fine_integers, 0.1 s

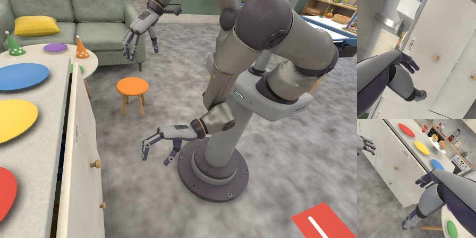R 461 -185 874, 0 -1 -100, 97 26 0, 106, tips 16 -12 136, 28 115 137, 5 116 138, -18 116 134. L 549 179 692, 58 21 -79, -77 47 -44, 63, tips 16 -12 137, 26 -91 138, 5 -92 138, -16 -93 134. Camera 686 489 1186, -40 -61 -68, -88 45 11
46058,-18471,87393,19090,24871,-26,10560,1641,-1219,13571,2838,11473,13732,550,11577,13785,-1762,11581,13387,54942,17938,69225,-13474,20934,-1958,6307,1615,-1211,13696,2615,-9145,13816,550,-9191,13775,-1558,-9322,13393

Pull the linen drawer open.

46067,-18424,87340,19117,24886,-5,10560,1639,-1213,13573,2838,11468,13734,550,11575,13786,-1762,11577,13388,56441,16519,67790,-11746,20389,-2331,6571,1602,-1007,13689,2587,-9249,13812,550,-9291,13776,-1597,-9357,13393
